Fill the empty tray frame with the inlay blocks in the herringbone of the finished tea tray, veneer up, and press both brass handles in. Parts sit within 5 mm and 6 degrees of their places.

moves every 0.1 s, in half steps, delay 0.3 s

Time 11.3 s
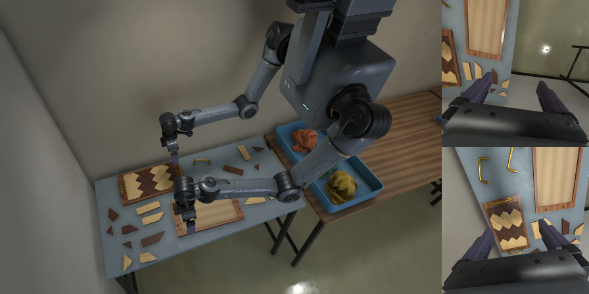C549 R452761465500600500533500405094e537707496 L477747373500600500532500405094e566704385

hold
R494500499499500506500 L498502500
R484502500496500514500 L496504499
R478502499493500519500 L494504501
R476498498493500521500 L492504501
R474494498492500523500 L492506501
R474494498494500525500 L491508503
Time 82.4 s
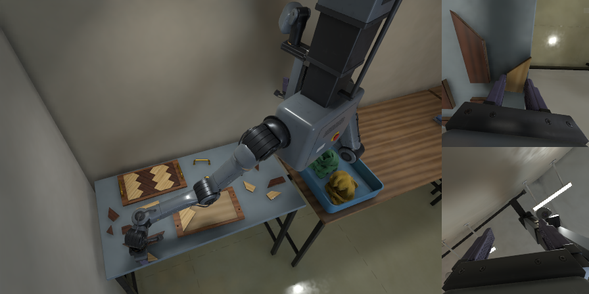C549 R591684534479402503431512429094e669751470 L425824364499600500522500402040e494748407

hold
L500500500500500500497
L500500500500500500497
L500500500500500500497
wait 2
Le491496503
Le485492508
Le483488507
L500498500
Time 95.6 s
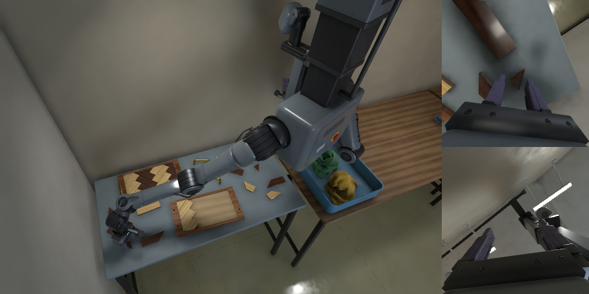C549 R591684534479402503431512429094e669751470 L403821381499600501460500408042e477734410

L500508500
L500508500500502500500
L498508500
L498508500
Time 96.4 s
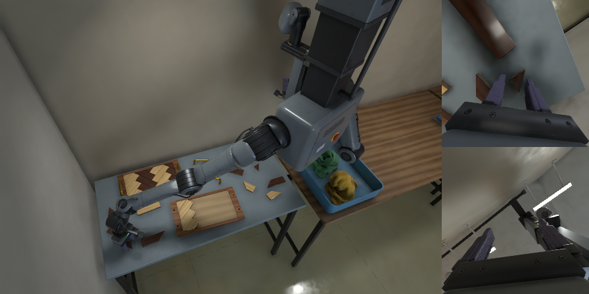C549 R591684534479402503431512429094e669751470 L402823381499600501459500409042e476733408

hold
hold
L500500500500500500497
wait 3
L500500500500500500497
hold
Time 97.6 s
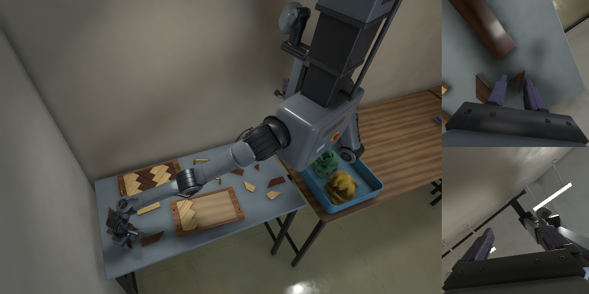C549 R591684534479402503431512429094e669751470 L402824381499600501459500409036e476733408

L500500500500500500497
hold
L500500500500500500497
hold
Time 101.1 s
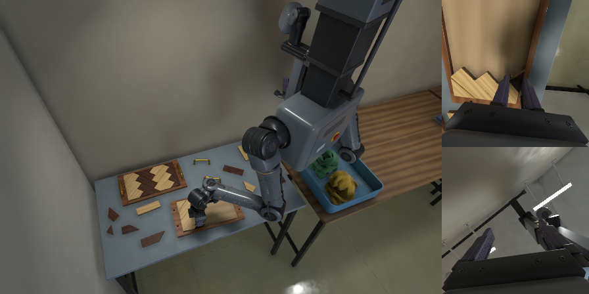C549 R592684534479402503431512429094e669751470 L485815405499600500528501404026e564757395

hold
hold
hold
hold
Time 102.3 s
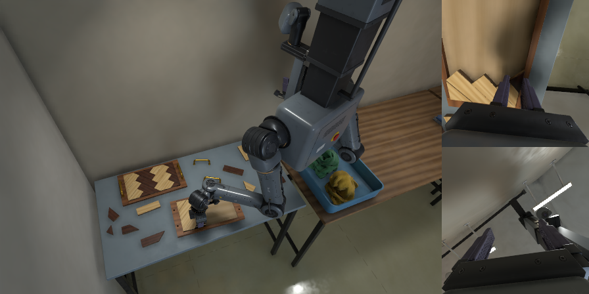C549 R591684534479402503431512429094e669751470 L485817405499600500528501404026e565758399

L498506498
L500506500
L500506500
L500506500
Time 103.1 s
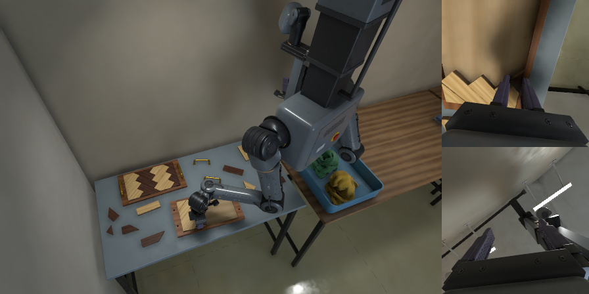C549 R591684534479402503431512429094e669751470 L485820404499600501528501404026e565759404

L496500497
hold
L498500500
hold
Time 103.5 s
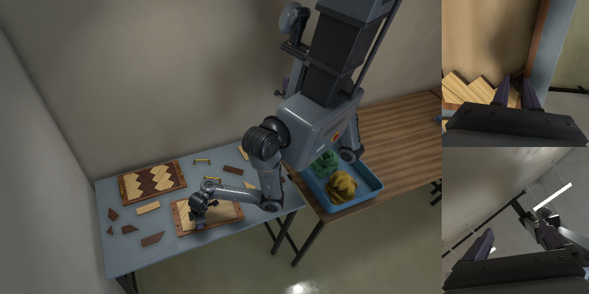C549 R591684534479402503431512429094e669751470 L484820404499600500528501404026e564759405

hold
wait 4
L502500500500502500500
L504498501
hold
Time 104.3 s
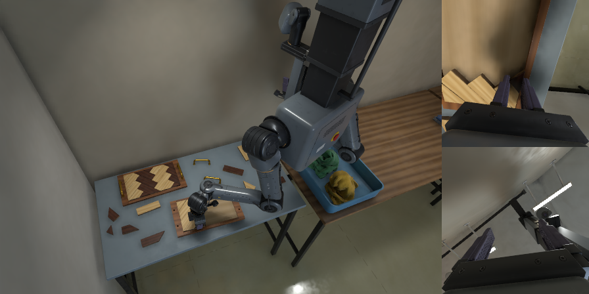C549 R591684534479402503431512429094e669751470 L484820404499600500528501404026e564759405

hold
hold
hold
hold
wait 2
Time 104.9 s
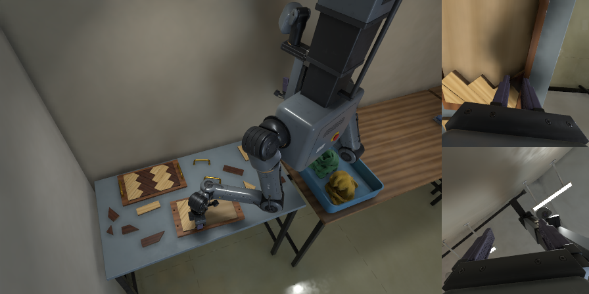C549 R591684534479402503431512429094e669751470 L484820404499600500527501404026e565759405

L500500500500500500526
hold
hold
hold
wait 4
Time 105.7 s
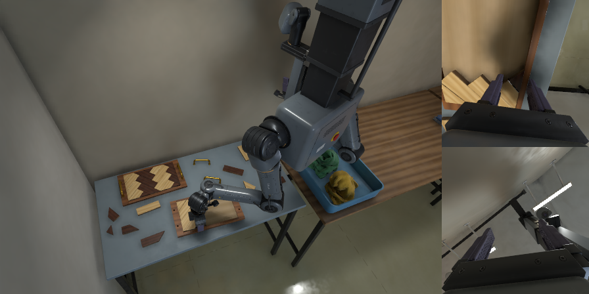C549 R591684534479402503431512429094e669751470 L484820404499600500527501404052e565759405

L500496500
L498492500
L492484499
L483478495
L456484485500498500500
L427494476500494500500
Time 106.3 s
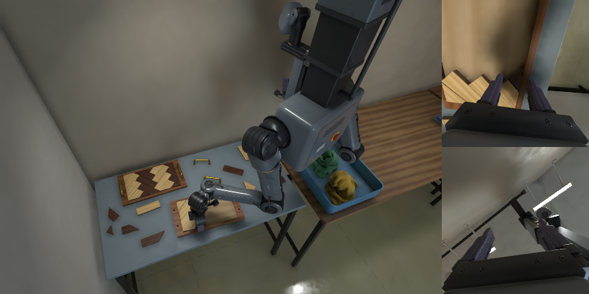C549 R592684534479402503431512429094e669751470 L484819404499600500527500404052e564759403

L409498474500492500500
L405500471500494500500
L408500469500494500500
L408500469500494500500
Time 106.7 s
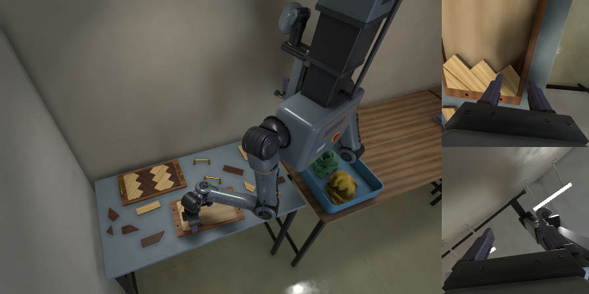C549 R592684534479402503431512429094e669751470 L475816401499600500529500404052e555760397

L408498469500494502500
L410496470500494502500
L412496470500494500500
L417500475500494500500
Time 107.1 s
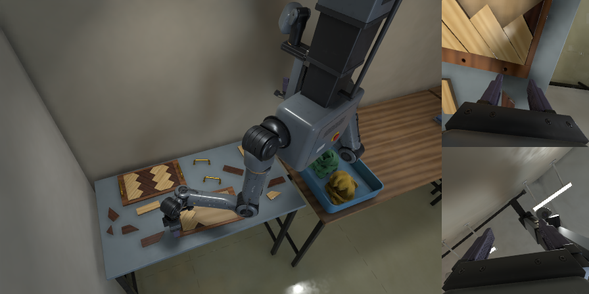C549 R592684534479402503431512429094e669751470 L454817394500600500534500406052e535762401

L436506480498496502500
L459512488
L483516491
L495518495
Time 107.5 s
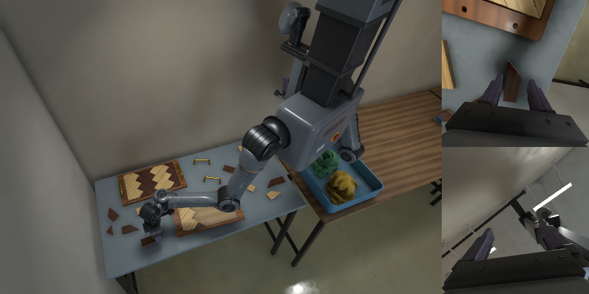C549 R591684534479402503431512429094e669751470 L434816388500600501538501408052e515758406

L500516498
L500510500
L500504500
hold
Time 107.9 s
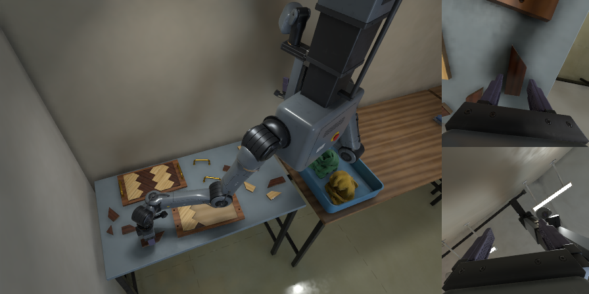C549 R591684534479402503431512429094e669751470 L429819385500600500539500408052e509756409

hold
hold
hold
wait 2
L500500502
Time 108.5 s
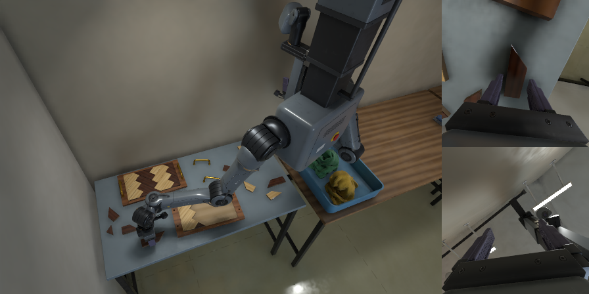C549 R591684534479402503431512429094e669751470 L429821385499600500539500408052e509756410

L500502502500498500500
L502506502
L502508502500498500500
L502510502
L502510502
L500506500
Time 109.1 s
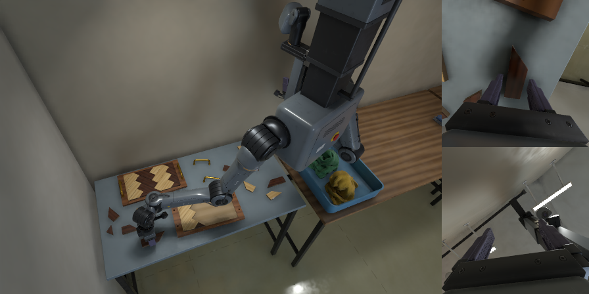C549 R591684534479402503431512429094e669751470 L429822386499600500540500408052e509756411

L500504500
hold
hold
hold
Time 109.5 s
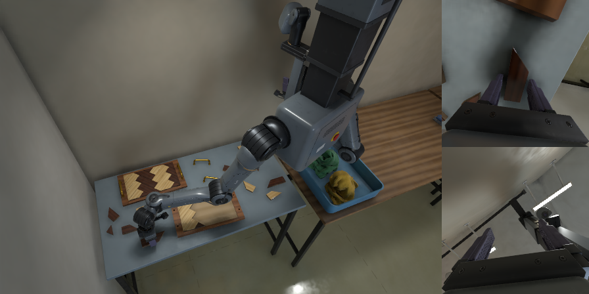C549 R592684534479402503431512429094e669751470 L429823386500600500540500408052e508756412

hold
hold
L500500500500500500497
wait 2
L500500500500500500497
hold
L500500500500500500497
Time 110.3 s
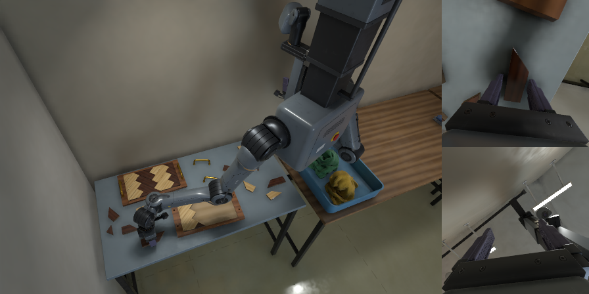C549 R591684534479402503431512429094e669751470 L429824386499600500540500408049e508756412

hold
L500500500500500500497
hold
L500500500500500500497
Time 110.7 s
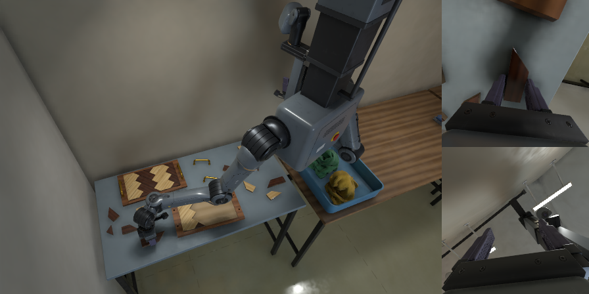C549 R591684534479402503431512429094e669751470 L429824386499600500540500408043e508756412

hold
L500500500500500500497
hold
L500500500500500500497
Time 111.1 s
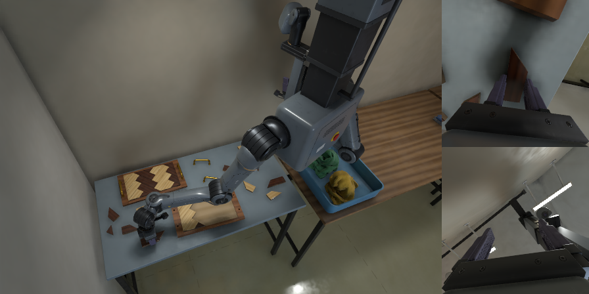C549 R591684534479402503431512429094e669751470 L429824386499600500540500408039e508756412

L500500500500500500497
L500500500500500500497
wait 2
L500496500
L498492500
L498486498
L500480498
L514470504500508500500
L528464515500518500500
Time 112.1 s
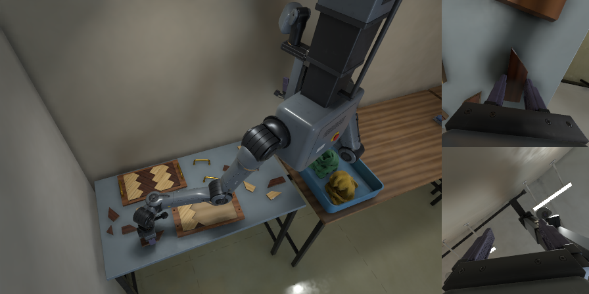C549 R592684534479402503431512429094e669751470 L429822386499600500540500408038e509756412

L553478526500526498500
L570496533502532498500
L578506534502534500500e578518490
L580508533500536500500
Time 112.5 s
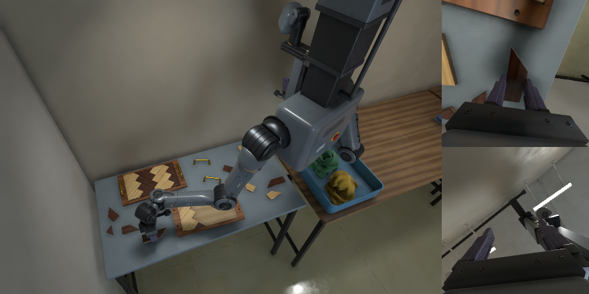C549 R591684534479402503431512429094e669751470 L433815388499600499531500405038e514758406

L578504532500536500500
L580500533500534500500
L578496530500534498500
L577496528500534498500
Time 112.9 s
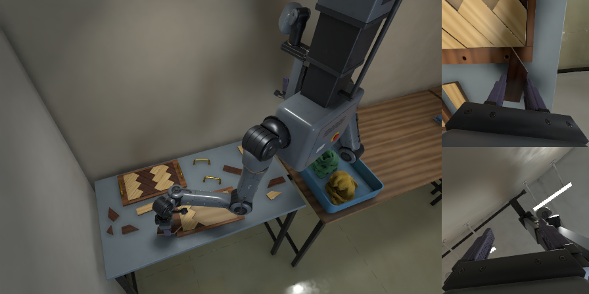C549 R591684534479402503431512429094e669751470 L450816396499600500505500400038e531762403

L576498530500534500500
L578500532500534500500
L576502530500534498500
L571500525500530498500
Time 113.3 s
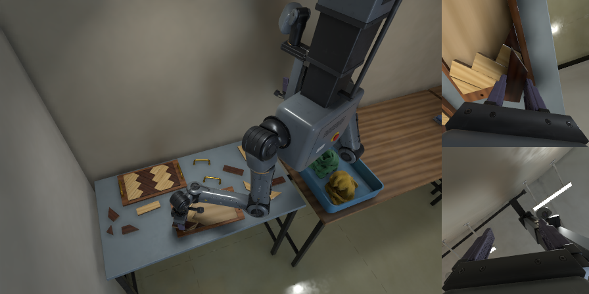C549 R591684534479402503431512429094e669751470 L467815403499600500479500402038e550761400

L553500520500518500500
L538504516502508500500e529488496
L524506512
L515504508
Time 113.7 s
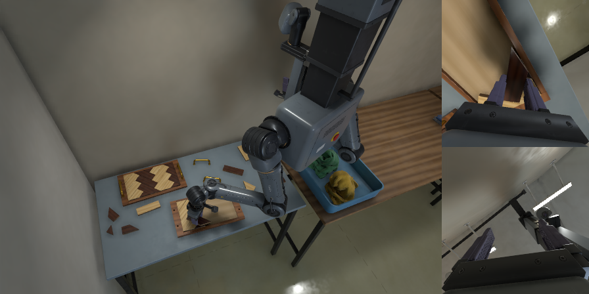C549 R592684534479402503431512429094e669751470 L484815409500600500456500410038e567758399

L508506503e498500498
L502506500
hold
hold
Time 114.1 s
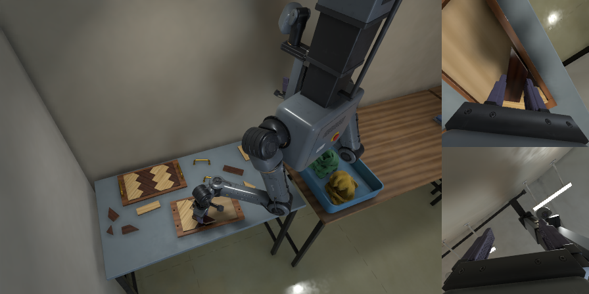C549 R591684534479402503431512429094e669751470 L489817411499600501455500411038e572756400

hold
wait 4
L498502500
L498504498500502500500
L500506500e492502499
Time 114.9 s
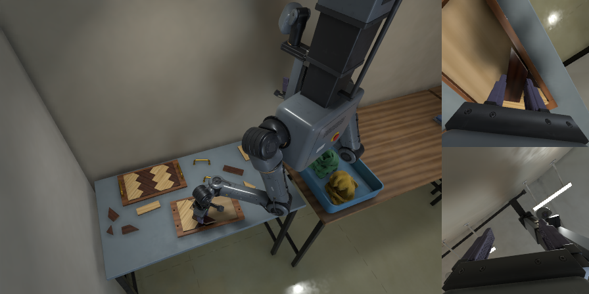C549 R591684534479402503431512429094e669751470 L489817411500600501455500411038e571756399

L502506500
L500506500
L500508500
L500508500e491502505
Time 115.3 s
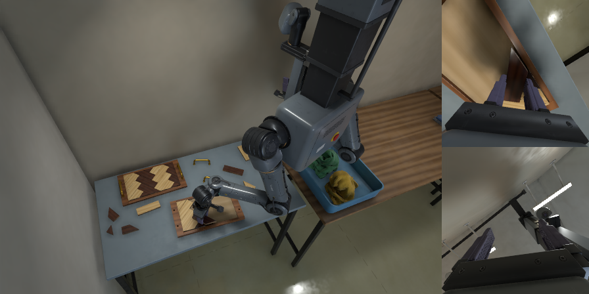C549 R592684534479402503431512429094e669751470 L489818411500600501454500411038e570756400

hold
L498504498
Le493502503
L500502500
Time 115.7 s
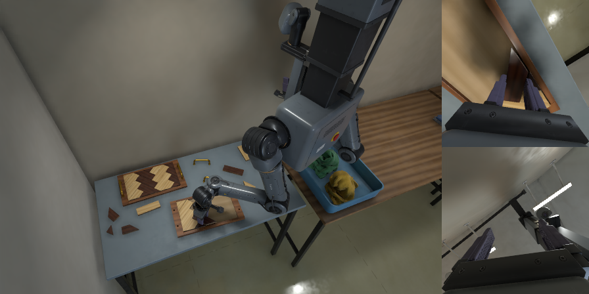C549 R592684534479402503431512429094e669751470 L489820411500600501454501411038e570757402

L496500499
hold
hold
hold
